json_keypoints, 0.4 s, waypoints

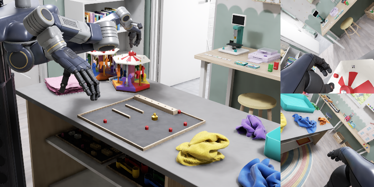R 298 -469 386, 1 0 -100, 94 -34 2, 96, tips 15 -12 123, 21 106 124, 4 106 125, -13 107 122, -28 104 102. L 416 708 246, -11 19 -98, -58 -81 -10, 23, tips 14 -28 125, 24 -66 126, 6 -66 125, -10 -41 63, -21 -39 59. Base. Camera 502 -1612 816, -2 94 -35, 100 3 2
{"right": {"points": [295.8, -468.2, 506.3, 243.1, -448.8, 385.4, 352.0, -488.5, 387.2], "thumb": [15.0, -12.1, 123.1], "index": [21.1, 105.7, 124.2], "middle": [4.0, 106.3, 125.3], "ring": [-12.5, 106.7, 121.6], "little": [-28.1, 104.4, 102.2]}, "left": {"points": [429.2, 684.9, 363.5, 403.8, 690.8, 244.4, 429.0, 725.8, 248.6], "thumb": [14.4, -27.5, 124.8], "index": [24.2, -65.8, 125.7], "middle": [6.4, -65.8, 125.3], "ring": [-9.5, -40.9, 63.4], "little": [-21.4, -39.2, 58.5]}, "base": [0.0, 0.0, 0.000]}

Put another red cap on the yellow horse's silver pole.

{"right": {"points": [296.4, -468.6, 505.6, 243.9, -449.6, 384.6, 352.9, -489.3, 386.7], "thumb": [14.9, -12.0, 123.1]}, "left": {"points": [406.5, 592.7, 359.4, 384.0, 597.5, 239.6, 412.0, 630.6, 243.6], "thumb": [14.6, -27.3, 124.9], "index": [24.2, -65.9, 125.6], "middle": [6.4, -66.0, 125.4], "ring": [-9.5, -41.1, 64.7], "little": [-20.9, -39.0, 59.1]}, "base": [0.3, -0.4, 0.000]}
